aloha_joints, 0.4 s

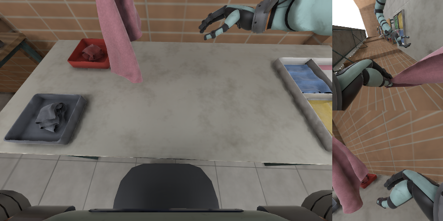R joints 108 86 -86 112 136 -24 50, 546 -114 269, -13 85 -52, 99 15 0, 32, tips 13 17 105, 18 61 105, 4 62 105. L joints 107 70 -38 95 122 -75 -32, 567 129 472, 82 -15 -56, 11 99 -11, 0, tips 9 -38 105, 18 -40 105, 1 -41 106. Torso joints 159. Base. Head 0 49. Camera 191 0 451, 46 0 -89, 0 -100 0
[1.866, 1.215, -0.662, 1.650, 2.136, -1.304, -0.564, 0.00, 0.009, -0.038, 0.105, 0.018, -0.040, 0.105, 0.001, -0.041, 0.106, 1.878, 1.500, -1.498, 1.962, 2.374, -0.422, 0.869, 0.40, 0.013, 0.017, 0.105, 0.018, 0.061, 0.105, 0.004, 0.062, 0.105, 0.159, 0.000, 0.000, 0.000, 0.000, 0.849]

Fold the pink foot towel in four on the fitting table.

[1.782, 1.182, -0.575, 1.589, 2.316, -1.301, -0.873, 0.00, 0.015, -0.060, 0.096, 0.016, -0.026, 0.099, 0.004, -0.033, 0.102, 1.866, 1.513, -1.483, 1.966, 2.392, -0.416, 0.860, 0.38, 0.013, 0.018, 0.105, 0.018, 0.062, 0.105, 0.004, 0.060, 0.105, 0.159, 0.000, 0.000, 0.000, 0.000, 0.849]
